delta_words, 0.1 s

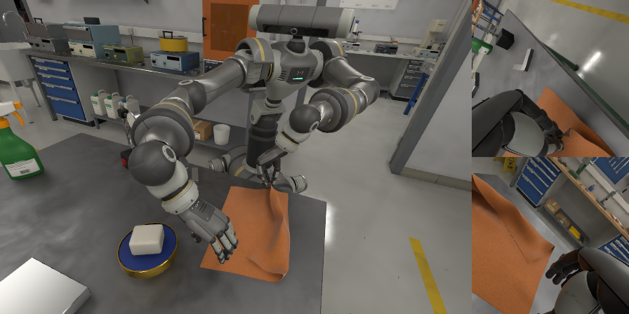R -25 384 283, 0 100 0, 96 0 -28, 48, tips 13 9 104, 18 69 105, 4 70 105, -11 70 102, -23 72 92. L 120 396 500, 14 94 -31, 94 -22 -26, 0, tips 12 -32 105, 18 -41 105, 4 -41 106, -11 -38 103, -23 -40 92. Camera 453, 3 53 84, 100 -6 0

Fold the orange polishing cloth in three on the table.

R right 0 close 1t500500500i500500500r500500500l500500500 L left 1 down 1 near 1 tipaway 0t502481492i499511495m500507496r500500500l500500500
